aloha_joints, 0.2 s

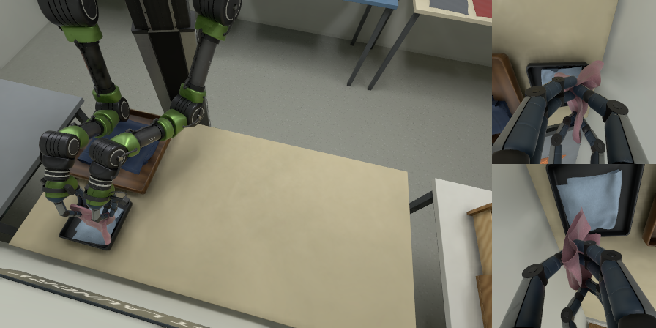R joints 6 10 120 -9 -73 -159, 603 -282 184, 33 5 -94, -86 43 -28, 0, tips 0 -9 146, 12 5 147, -12 6 148. L joints -38 32 87 -10 -63 -162, 622 -192 186, 21 -21 -95, 89 -35 27, 0, tips 0 7 143, 12 -4 146, -12 -3 145. Torso joints 607. Base. Camera 911 208 1016, -46 8 -88, 10 99 3
[-0.670, 0.552, 1.520, -0.172, -1.102, -2.822, 0.00, 0.000, 0.007, 0.143, 0.012, -0.004, 0.146, -0.012, -0.003, 0.145, 0.106, 0.169, 2.097, -0.159, -1.278, -2.775, 0.00, 0.000, -0.009, 0.146, 0.012, 0.005, 0.147, -0.012, 0.006, 0.148, 0.607, 0.000, 0.000, 0.000]

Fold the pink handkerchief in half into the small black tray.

[-0.707, 0.618, 1.381, -0.157, -0.990, -2.840, 0.00, 0.000, -0.015, 0.130, 0.012, 0.016, 0.135, -0.012, 0.016, 0.134, 0.179, 0.165, 2.076, -0.171, -1.220, -2.768, 0.00, 0.000, 0.022, 0.127, 0.012, -0.019, 0.134, -0.012, -0.020, 0.134, 0.607, 0.000, 0.000, 0.000]
